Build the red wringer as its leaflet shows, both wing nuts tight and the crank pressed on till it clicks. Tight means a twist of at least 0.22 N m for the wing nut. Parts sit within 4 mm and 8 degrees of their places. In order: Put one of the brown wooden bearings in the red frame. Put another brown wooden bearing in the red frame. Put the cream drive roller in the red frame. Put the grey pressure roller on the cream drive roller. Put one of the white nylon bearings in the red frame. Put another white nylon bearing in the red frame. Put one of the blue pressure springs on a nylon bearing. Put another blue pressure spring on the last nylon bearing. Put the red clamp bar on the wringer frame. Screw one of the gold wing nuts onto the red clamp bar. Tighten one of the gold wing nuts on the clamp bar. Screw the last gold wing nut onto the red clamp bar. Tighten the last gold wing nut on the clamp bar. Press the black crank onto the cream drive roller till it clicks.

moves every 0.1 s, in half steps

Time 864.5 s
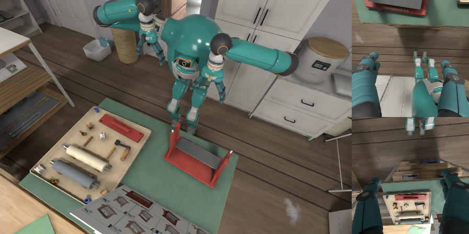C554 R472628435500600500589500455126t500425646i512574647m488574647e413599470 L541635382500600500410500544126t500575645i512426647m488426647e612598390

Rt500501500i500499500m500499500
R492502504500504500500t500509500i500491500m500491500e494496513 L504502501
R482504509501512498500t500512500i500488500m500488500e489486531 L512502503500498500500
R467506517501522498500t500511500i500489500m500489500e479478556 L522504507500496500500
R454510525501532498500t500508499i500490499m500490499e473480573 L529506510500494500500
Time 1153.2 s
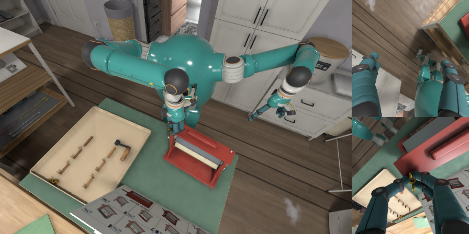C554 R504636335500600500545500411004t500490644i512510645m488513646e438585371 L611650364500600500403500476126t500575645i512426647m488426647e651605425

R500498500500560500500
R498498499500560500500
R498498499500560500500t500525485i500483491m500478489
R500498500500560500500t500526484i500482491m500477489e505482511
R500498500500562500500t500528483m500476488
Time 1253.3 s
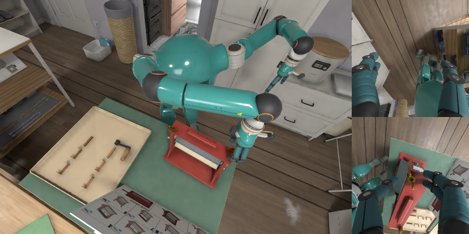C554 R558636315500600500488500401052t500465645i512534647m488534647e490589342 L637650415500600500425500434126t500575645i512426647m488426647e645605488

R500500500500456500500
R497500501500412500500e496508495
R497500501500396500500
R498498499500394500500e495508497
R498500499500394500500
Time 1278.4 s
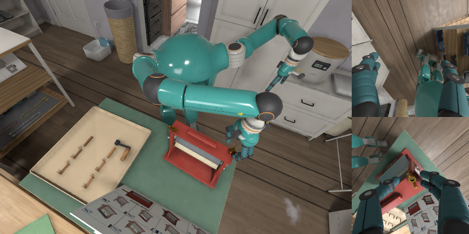C554 R559635315499600500537500407043t500469646i512528646m488529646e490591341 L637650415500600500425500434126t500575645i512426647m488426647e645604488

hold
Rt500501500
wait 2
R497480501498500499500
R496458499
R492448502500494500500
R489450505500488500500
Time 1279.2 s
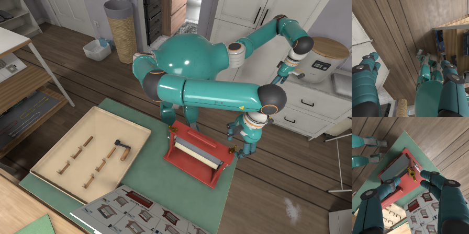C554 R558628315500600500539500408042t500470646i512529647m488529646e491588342 L637650415500600500425500434126t500575645i512426647m488426647e645604488

R485448504500484500500
R482452502500482500500
R487470501500488500500
hold
hold
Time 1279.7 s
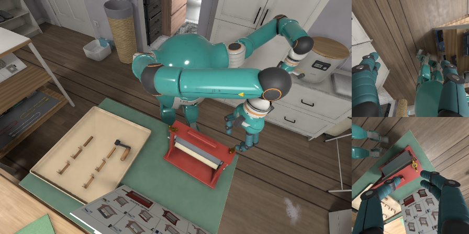C554 R554618316500600499549499413042t500470646i512529647m488529646e489584344 L637650415500600500425500434126t500575645i512426647m488426647e645604488

hold
hold
hold
B500500494
B500500482
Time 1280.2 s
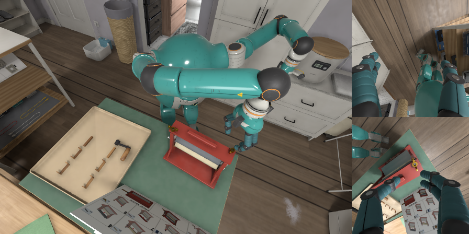C554 R553618316500600499548499412042t500470646i512529647m488529646e489584344 L637650414500600500424500435126t500575645i512426647m488426647e645604487

B500500469
B500500457
B500500447
B500500439
B500500433
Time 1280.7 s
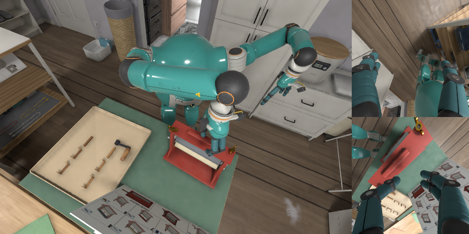C554 R528618312500600499530499405042t500470646i512529647m488529646e472584351 L629650392500600500413500451126t500575645i512426647m488426647e651604465

B500500428
B500500426
B500500425
B500500427
B500500432
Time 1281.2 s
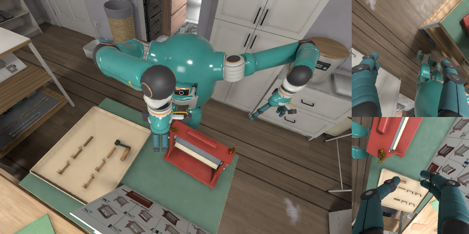C554 R490618315500600499502499400042t500470646i512529647m488529646e448584368 L610650363500600500403500477126t500575645i512426647m488426647e651604427

B500500439
B500500447
B500500457
B500500468
B500500481
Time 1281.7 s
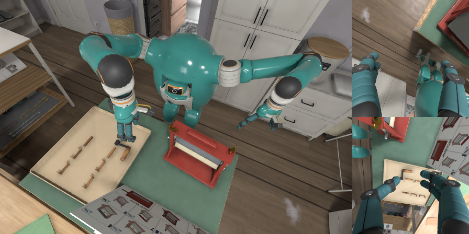C554 R469618321500600500485499401042t500470646i512529647m488529646e435584383 L595650349500600500400500494126t500575645i512426647m488426647e646604403

hold
hold
hold
hold
hold
